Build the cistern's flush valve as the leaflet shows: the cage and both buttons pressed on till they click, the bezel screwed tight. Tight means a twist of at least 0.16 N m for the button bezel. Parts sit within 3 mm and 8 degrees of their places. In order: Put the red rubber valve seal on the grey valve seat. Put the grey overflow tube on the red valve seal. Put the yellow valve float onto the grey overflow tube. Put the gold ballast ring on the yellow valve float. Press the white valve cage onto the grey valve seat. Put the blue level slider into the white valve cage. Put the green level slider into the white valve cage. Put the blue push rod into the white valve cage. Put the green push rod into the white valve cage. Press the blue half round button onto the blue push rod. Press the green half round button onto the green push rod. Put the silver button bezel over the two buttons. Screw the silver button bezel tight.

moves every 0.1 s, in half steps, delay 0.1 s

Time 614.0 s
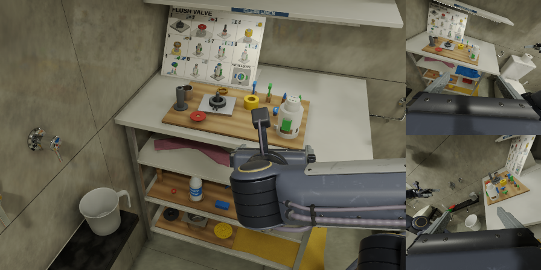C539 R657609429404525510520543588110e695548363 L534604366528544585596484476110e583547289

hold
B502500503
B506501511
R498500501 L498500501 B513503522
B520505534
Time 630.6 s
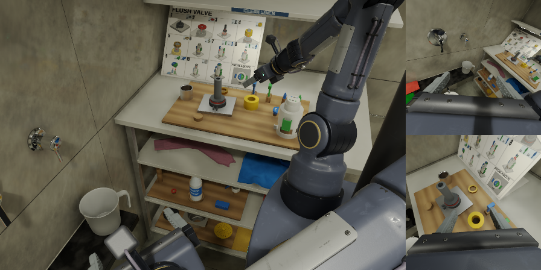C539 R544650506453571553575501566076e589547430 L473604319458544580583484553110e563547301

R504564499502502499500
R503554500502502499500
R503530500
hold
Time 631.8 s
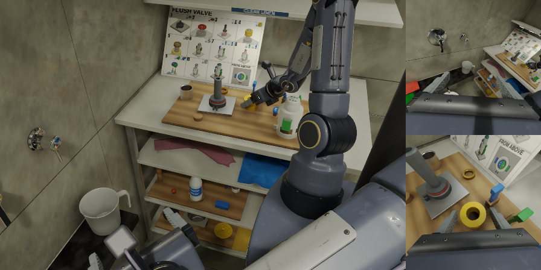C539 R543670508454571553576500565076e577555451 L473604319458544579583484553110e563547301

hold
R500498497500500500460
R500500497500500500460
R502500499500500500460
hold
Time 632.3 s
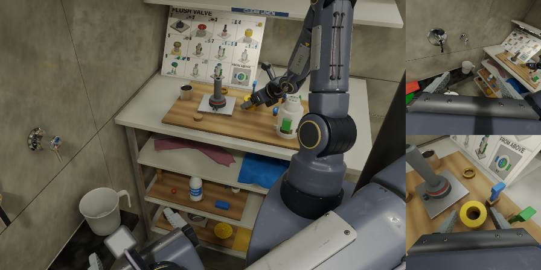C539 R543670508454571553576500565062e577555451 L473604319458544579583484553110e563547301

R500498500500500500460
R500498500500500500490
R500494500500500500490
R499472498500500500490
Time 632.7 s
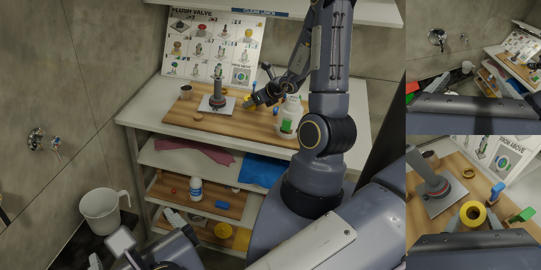C539 R543670508454571553576500565054e577555450 L473604319458544579583484553110e563547301

R493448498500498500500
R485430497500492500500
R476424498500486500500
R468428502500482500500
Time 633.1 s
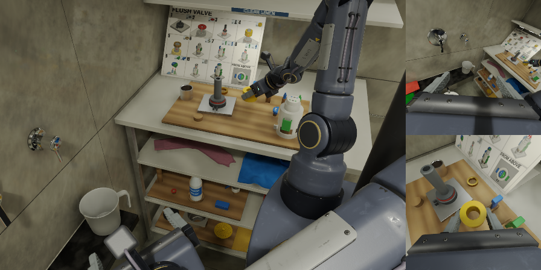C539 R540656508451571551572500570054e584549438 L473604319458544579583484553110e563547301

R460436501500478500500
R453438501500474500500
R444440500498470501500
R442444500498466501500
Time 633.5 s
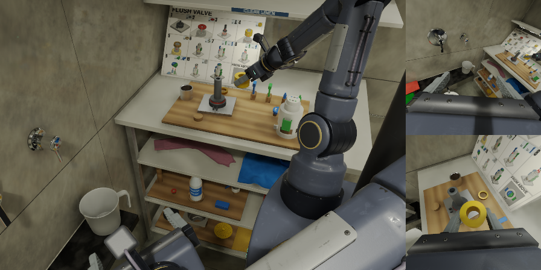C539 R530643508442571541558500582054e588547433 L473604319458544580583484553110e563547301

R440452498500466500500
R440460498500466500500
R438470498500466500500
R443488498500468500500
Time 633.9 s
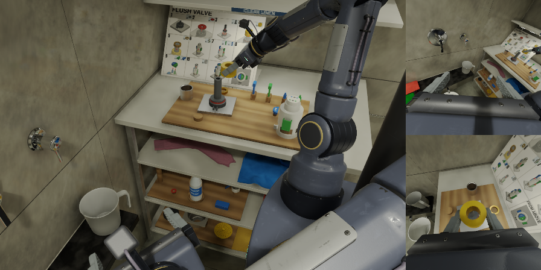C539 R516634508434571524535500594054e585548436 L473604319458544580583484553110e563547301

R462516499501478502500
R479528499501488502500
R492516499
R499504498500498500500
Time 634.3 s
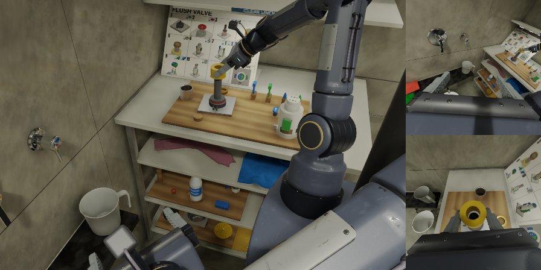C539 R510638508431571517524500597054e581550442 L473604319458544579583484553110e563547301

hold
hold
R502510499
R504522499
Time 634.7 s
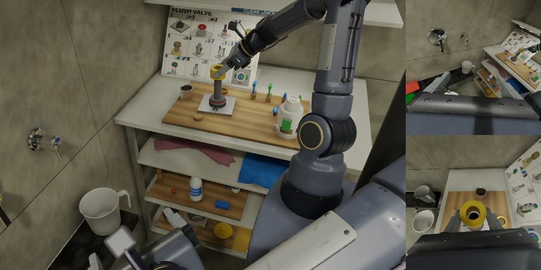C539 R510639508431571517523500597054e581551443 L473604319458544579583484553110e563547301

R504532499
R502538499
R499548498
R502554499
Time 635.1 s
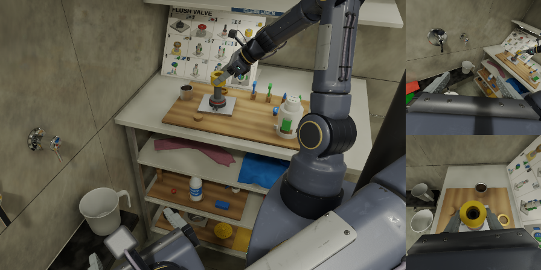C539 R511647508431571517523500597054e578553447 L473604319458544579583484553110e563547301

R502554499
R502554499e494522535
R500542497
R502528499500500500516
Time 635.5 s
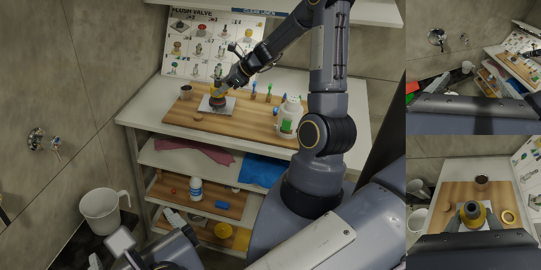C539 R511659508431571517523500597054e577557454 L473604319458544579583484553110e563547301

R502512499
hold
hold
hold
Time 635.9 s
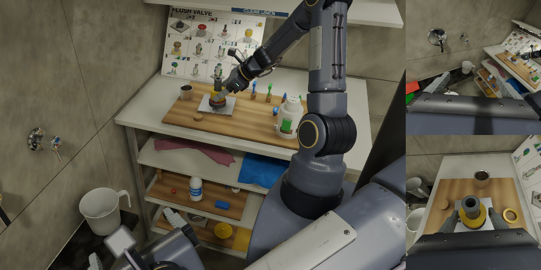C539 R511660508431571517523500597070e576558456 L473604319458544579583484553110e563547301

hold
R500468500
R500438500
R502416499
R502408499
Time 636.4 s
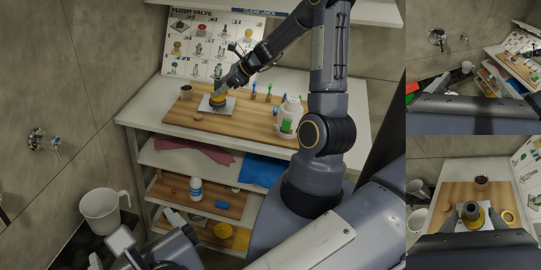C539 R511652508431571517523500597070e579554449 L473604319458544579583484553110e563547301

R501402504
R503402510500502500500
R506404521499504498500
R513418533498506497488
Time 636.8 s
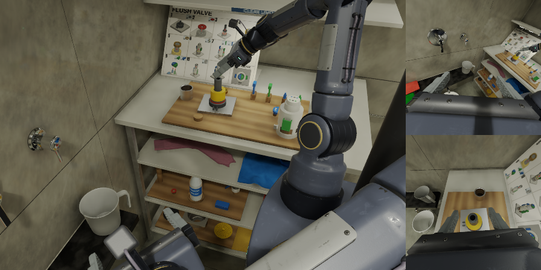C539 R511631510432571517524500597070e583549439 L473604319458544579583484553110e563547301

R518474552498508494500
R520536565498508494500
R516580561499506496500
R514592545500506497500
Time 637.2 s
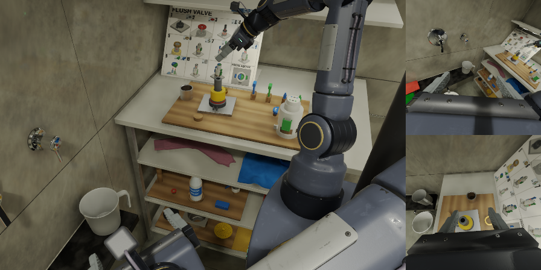C539 R515630521436574519529501596058e579553447 L473604319458544580583484553110e563547301

R510598530500506497500
R507596519500504497500
R506596511
R506592508500502500500
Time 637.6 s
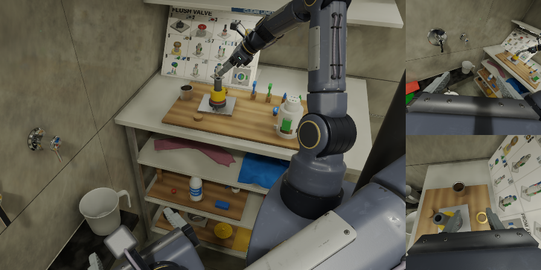C539 R517651528438575521532500595058e574560458 L473604319458544579583484553110e563547301

R509570521
R513546533
R510520525
hold
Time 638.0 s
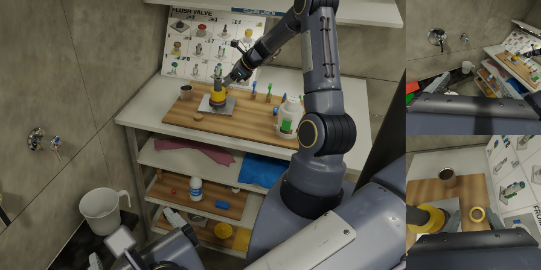C539 R519665533438575521533501594058e572567466 L473604319458544579583484553110e563547301

hold
hold
R502498499
hold
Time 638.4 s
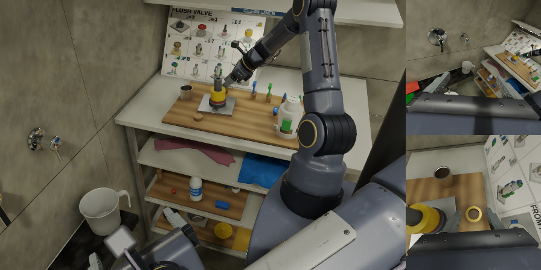C539 R519665533438575521533500594058e572567467 L473604319458544579583484553110e563547301

R497512500
R488534501502500499500e500522520
R488538501502500499460
R496518501500500500460
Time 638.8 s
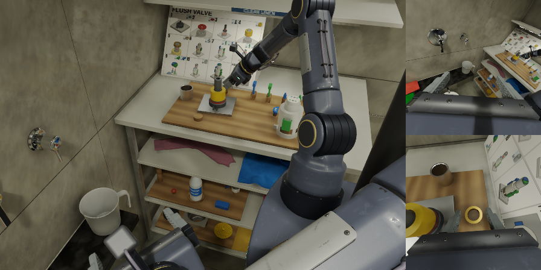C539 R517671534438576522533500594058e572571470 L473604319458544579583484553110e563547301

R500502500500500500460
R500498497
hold
R500498497500500500460
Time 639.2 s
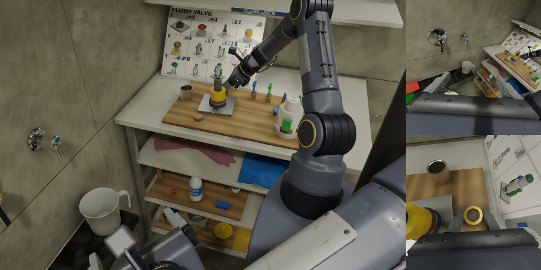C539 R517672534438576522533500594043e572571470 L473604319458544579583484553110e563547301

R502498499500500500490
R502498499500500500490
R500482497500500500490
R499452496
R499426488
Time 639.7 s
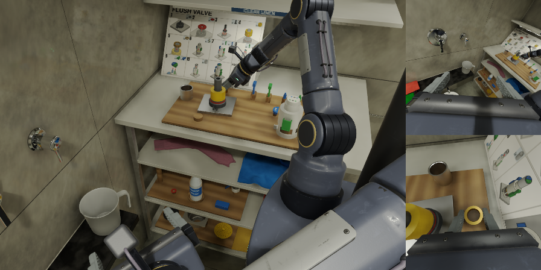C539 R517667534438576522533500594043e572569468 L473604319458544579583484553110e563547301

R496408478500498500500
R494404466500496500500
R490406455500494500500
R488410441500494500500
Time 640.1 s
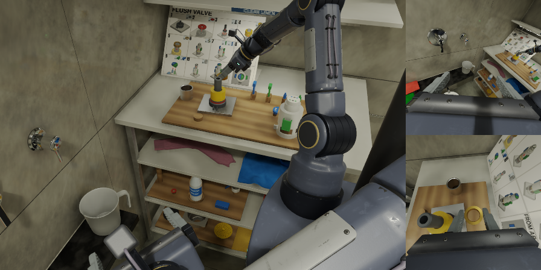C539 R515648527438576520531500595043e574558456 L473604319458544579583484553110e563547301

R486412433500492500500
R484430427500492500500
R483458425500492500500
R485494438500492500500
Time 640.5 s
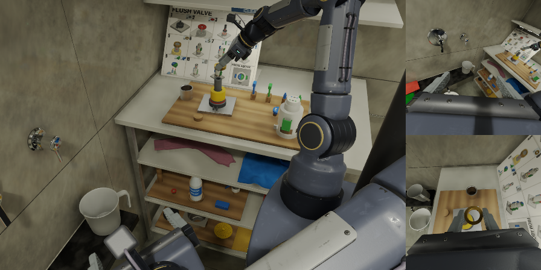C539 R512634512437576517526499597043e581551442 L473604319458544579583484553110e563547301

R492528466
R496538485
hold
R502504499
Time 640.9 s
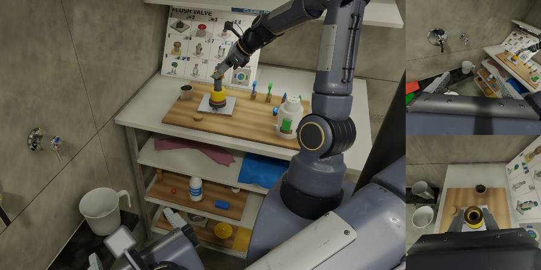C539 R510639508437576516524500597043e581551443 L473604319458544579583484553110e563547301

hold
hold
R502508499
R503520500498498501500
R503528500
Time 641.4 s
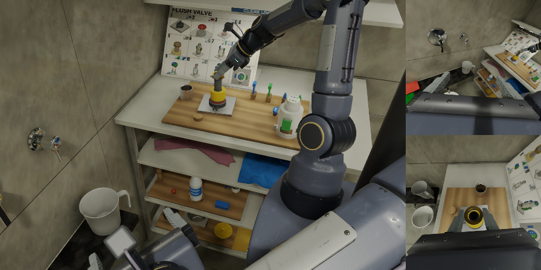C539 R511641508437576516524500597043e580551444 L473604319458544579583484553110e563547301

R502532499
R500536497
R500540497
R502534499
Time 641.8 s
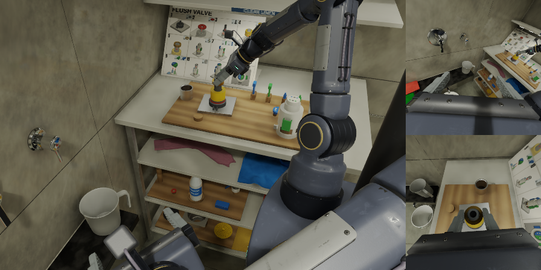C539 R511648508436576515523500597043e577554448 L473604319458544579583484553110e563547301

R502526499500500500515
R502512499
hold
hold
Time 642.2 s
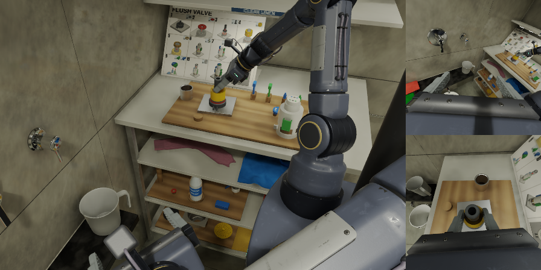C539 R511653508436576515523500597047e577555450 L473604319458544579583484553110e563547301

hold
hold
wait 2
R505474496500502497500
R515450491499504496500
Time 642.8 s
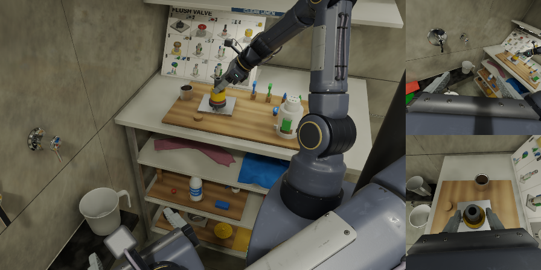C539 R511653508437576515523500597058e577554449 L473604319458544579583484553110e563547301

R537442476498510494500
R558452460496516488512
R572466449495520484500
R584478445494524482500
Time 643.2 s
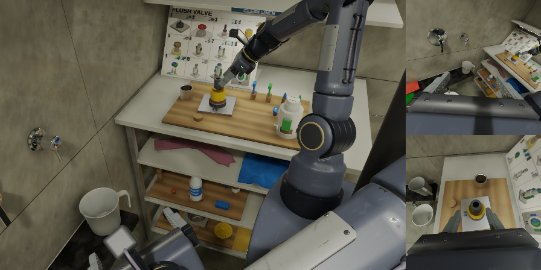C539 R520642502443580519532500595058e587548434 L473604319458544579583484553110e563547301

R586486444492524483500
R588488440491524482500
R588490440491524482500e531492413
R588490440489524483500
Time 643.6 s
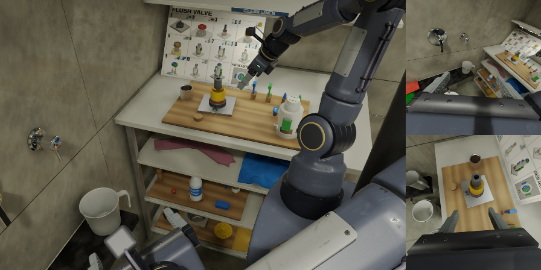C539 R538639490457587523548500588070e597546416 L473604319458544579583484553110e563547301

R589490439488526481500
R588490437487524483500
R586490438488524484500
R583492441486524485500
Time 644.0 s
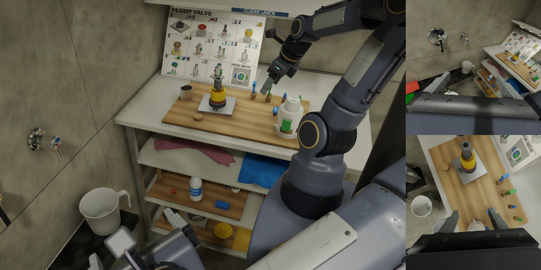C539 R557637476472594522563500577070e599547396 L473604319458544579583484553110e563547301

R572500449487520487500
R555506460490514490500
R530506477494508495500
hold
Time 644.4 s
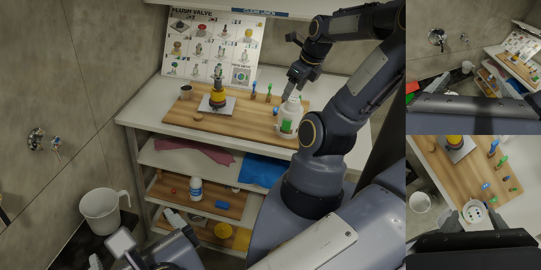C539 R571637467483597518573500568070e598548386 L473604319458544580583484553110e563547301

hold
R501500502
hold
R500504500
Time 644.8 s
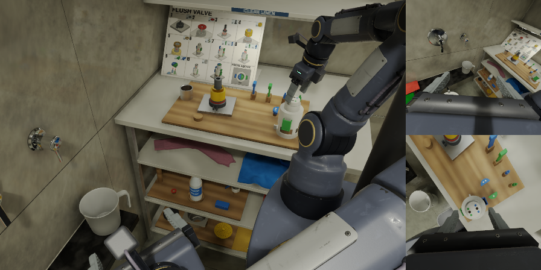C539 R571637466483597518573501568070e597548386 L473604319458544580583484553110e563547301

R498522501500500497500
R497540502
R498548504
R500542503500500500460
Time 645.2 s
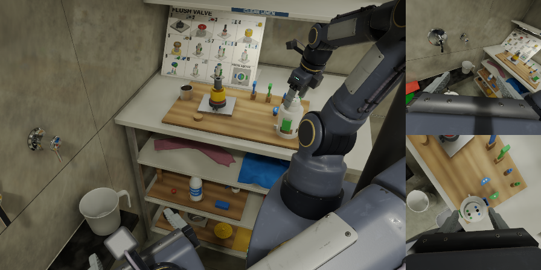C539 R571644467484597518573500568070e596547391 L473604319458544580583484553110e563547301

R498524501500500500460
R500508500500500500460
hold
R500498500500500500460
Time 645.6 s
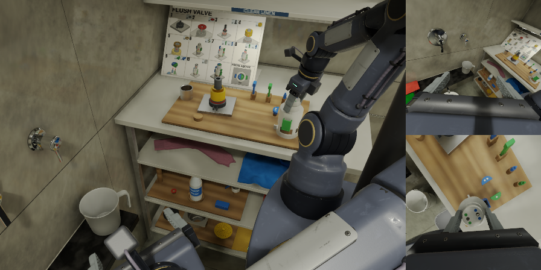C539 R571647467484597518573500568050e596546394 L473604319458544580583484553110e563547301

R500498500500500500490
R498494501500500500490
R494474505500494500490
R483450513500486500500e518506491
R464438525500470500500
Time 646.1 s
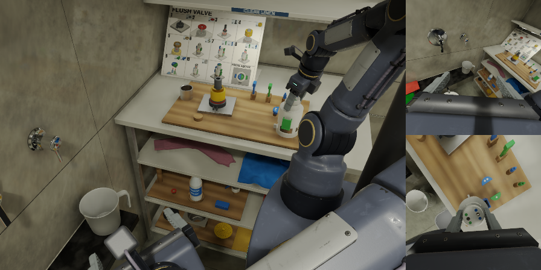C539 R570644468484597517571500570049e597547393 L473604319458544580583484553110e563547301

R445440537500454500500
R433448544500444500500
R427456549498438501500
R428462548498438501500
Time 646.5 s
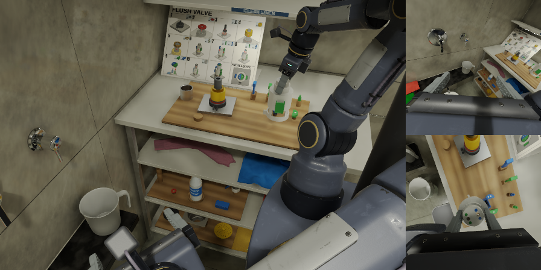C539 R558632476479597510542500591049e599546406 L473604319458544580583484553110e563547301

R427466549501438502500
R427466549501436502500
R430468547500438500500
R428466548501436502500
